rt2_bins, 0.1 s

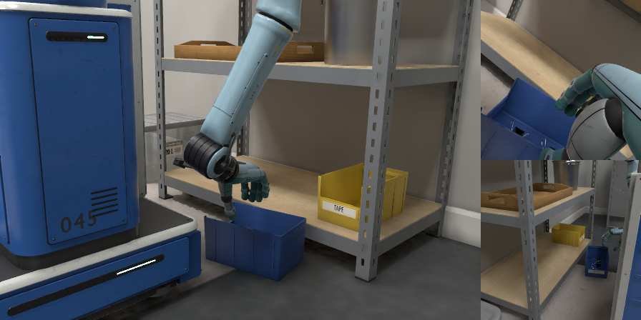R 335 407 184, -16 32 -93, -25 90 36, 60, tips 18 17 148, 25 94 149, 5 95 149, -15 95 145, -33 98 130. Camera 1119 -370 570, -69 68 -24, 70 71 2

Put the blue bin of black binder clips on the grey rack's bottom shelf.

0 129 127 126 129 125 132 122 128 128 128 128 128 128 128 128 128 128 128 128 128 128 128
